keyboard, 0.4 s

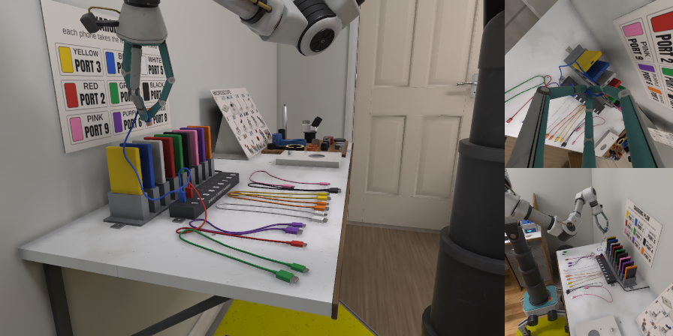R -214 55 665, -17 92 37, 4 -37 93, 0, tips 0 -11 198, 3 3 200, -3 2 199. Base. Camera 286, 0 25 97, 100 2 0

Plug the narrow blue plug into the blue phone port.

> a35 f12 w42 k2 e10 j1 z74 thumb 0 1 -2 index -3 -1 -4 middle 2 -1 -3
